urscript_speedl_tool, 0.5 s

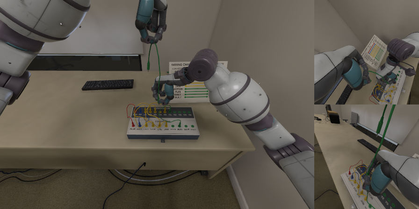R 7 379 398, -28 94 -20, -56 1 83, 0, tips 24 43 132, 27 70 135, 9 54 91. L -13 128 421, 1 100 -1, -58 0 -81, 0, tips 24 -48 134, 28 -64 135, 9 -55 79. Base. Head 0 45. Camera 629, 0 71 71, 100 0 0

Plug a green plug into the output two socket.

speedl(in_tool([-0.001, -0.001, -0.002, 0.00, 0.00, 0.00]), a=5) # right
rq_move(254) # right
set_thumb([0.001, 0.010, -0.003]) # right
set_index([0.002, -0.007, -0.002]) # right
set_middle([0.000, 0.001, -0.012]) # right
speedl(in_tool([0.000, 0.000, 0.000, 0.00, 0.00, 0.00]), a=5) # left
rq_move(254) # left
set_thumb([0.000, 0.000, 0.000]) # left
set_index([0.000, 0.000, 0.000]) # left
set_middle([0.000, 0.000, 0.000]) # left
set_base([0.000, 0.000, 0.000])
set_head([0.00, 0.00])
